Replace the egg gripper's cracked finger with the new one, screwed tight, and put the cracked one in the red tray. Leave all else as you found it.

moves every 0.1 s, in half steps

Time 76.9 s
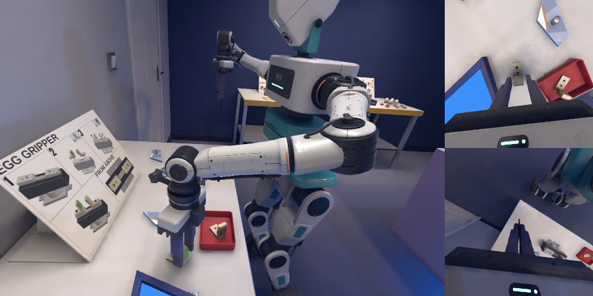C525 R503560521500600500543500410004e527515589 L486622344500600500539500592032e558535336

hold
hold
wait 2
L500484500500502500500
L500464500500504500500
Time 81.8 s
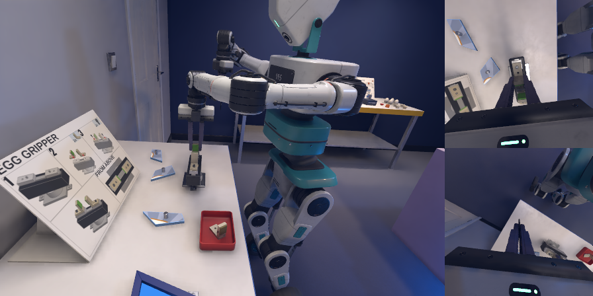C525 R503560521500600500543500410004e527515589 L482596445500600500600500504025e519525379

hold
L500506500
L500508500
L500510500
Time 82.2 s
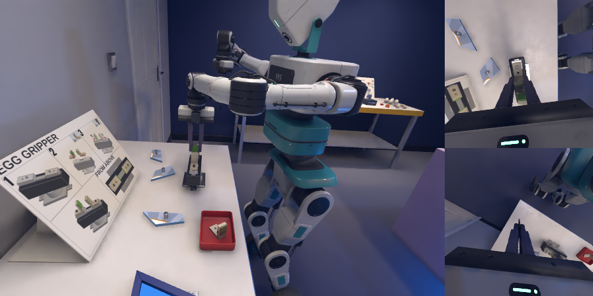C525 R503560521500600500543500410004e527515589 L482598445500600500600500504025e519526379

L500512500
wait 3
L500502500500500500519
hold
hold
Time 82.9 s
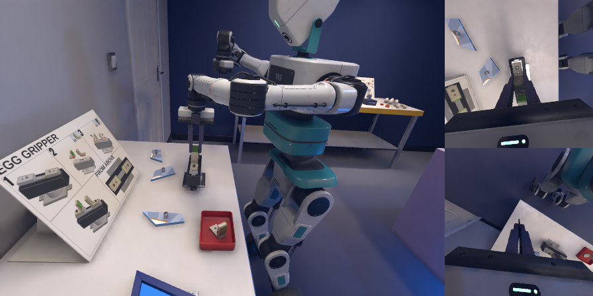C525 R503560521500600500543500410004e527515589 L482599445500600500600500504025e519526379

hold
hold
hold
L500490500
